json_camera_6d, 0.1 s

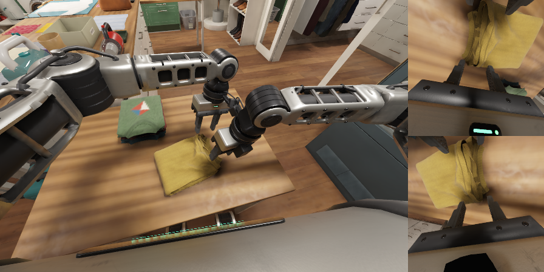R 53 54 419, -29 51 81, 87 -20 44, 50. L 5 -29 478, -19 69 70, -89 18 -42, 50. Base. Head -8 55. Camera 1266, 0 -57 -82
{"right": {"position": [0.053, 0.054, 0.419], "rotation": [-0.390, -0.833, 0.392, 0.874, -0.201, 0.442], "gripper": 0.050}, "left": {"position": [0.005, -0.029, 0.478], "rotation": [0.414, 0.703, -0.578, -0.890, 0.179, -0.420], "gripper": 0.050}, "base": [0.000, 0.000, 0.000], "head": [-0.137, 0.959]}

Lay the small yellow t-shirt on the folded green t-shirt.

{"right": {"position": [0.050, 0.050, 0.412], "rotation": [-0.395, -0.832, 0.388, 0.882, -0.226, 0.414], "gripper": 0.050}, "left": {"position": [0.001, -0.032, 0.471], "rotation": [0.412, 0.707, -0.575, -0.896, 0.199, -0.397], "gripper": 0.050}, "base": [0.000, 0.000, -0.001], "head": [-0.137, 0.958]}
